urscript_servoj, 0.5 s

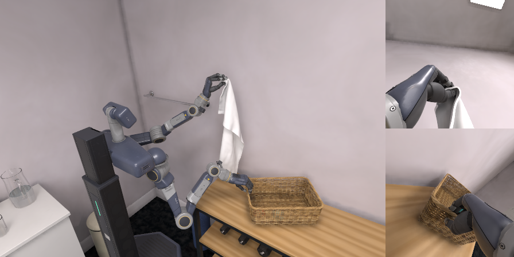R joints 75 27 -39 114 -3 -82 23, 413 -537 106, 20 -27 -94, 55 -76 34, 2, tips 16 40 122, 21 57 124, 4 58 124, -13 58 123, -27 62 109. L joints -45 102 -41 25 -107 -26 143, 509 -357 692, 67 -70 26, 17 -19 -97, 0, tips 14 -39 125, 21 -51 126, 3 -50 125, -12 -47 122, -28 -49 110. Torso joints 420. Camera -544 -1021 999, 68 60 -42, 63 -78 -8
servoj([1.3015, 0.4696, -0.6875, 1.9913, -0.0586, -1.4233, 0.4053]) # right
rq_move(248) # right
set_thumb([0.016, 0.040, 0.122]) # right
set_index([0.021, 0.057, 0.124]) # right
set_middle([0.004, 0.058, 0.124]) # right
set_ring([-0.013, 0.058, 0.123]) # right
set_little([-0.027, 0.062, 0.109]) # right
servoj([-0.7842, 1.7805, -0.7089, 0.4383, -1.8625, -0.4467, 2.4930]) # left
rq_move(255) # left
set_thumb([0.014, -0.039, 0.125]) # left
set_index([0.021, -0.051, 0.126]) # left
set_middle([0.003, -0.050, 0.125]) # left
set_ring([-0.012, -0.047, 0.122]) # left
set_little([-0.028, -0.049, 0.110]) # left
set_torso([0.420])

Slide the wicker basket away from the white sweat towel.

servoj([1.3033, 0.4643, -0.6880, 1.9884, -0.0623, -1.4152, 0.4055]) # right
rq_move(255) # right
set_thumb([0.015, 0.060, 0.113]) # right
set_index([0.020, 0.042, 0.117]) # right
set_middle([0.004, 0.052, 0.121]) # right
set_ring([-0.013, 0.054, 0.121]) # right
servoj([-0.7861, 1.7822, -0.7151, 0.4305, -1.8670, -0.4505, 2.5035]) # left
set_thumb([0.019, -0.073, 0.108]) # left
set_index([0.019, -0.031, 0.117]) # left
set_middle([0.005, -0.041, 0.120]) # left
set_little([-0.027, -0.050, 0.110]) # left
